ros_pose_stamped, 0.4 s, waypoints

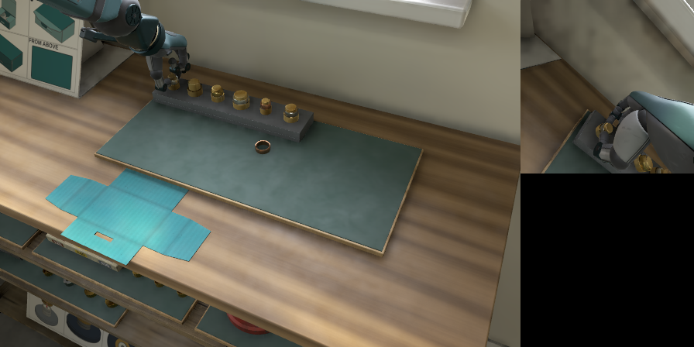R 676 120 40, 0 0 -100, 99 17 0, 7, tips 18 31 106, 18 62 108, 6 45 65. Camera 170 -525 584, 53 46 -71, 62 -79 -5
pose: {position: {x: 0.6763, y: 0.1196, z: 0.0404}, orientation: {x: 0.645, y: 0.765, z: -0.001, w: 0.000}}
gripper: {position: 0.0075}
thumb: {thumb_x: 0.0179, thumb_y: 0.0307, thumb_z: 0.1062}
index: {index_x: 0.0180, index_y: 0.0618, index_z: 0.1081}
middle: {middle_x: 0.0065, middle_y: 0.0446, middle_z: 0.0650}

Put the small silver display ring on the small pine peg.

pose: {position: {x: 0.6755, y: 0.1158, z: 0.0528}, orientation: {x: 0.646, y: 0.763, z: -0.002, w: 0.000}}
gripper: {position: 0.0201}
thumb: {thumb_x: 0.0169, thumb_y: 0.0189, thumb_z: 0.1085}
index: {index_x: 0.0170, index_y: 0.0744, index_z: 0.1082}
middle: {middle_x: 0.0065, middle_y: 0.0441, middle_z: 0.0669}
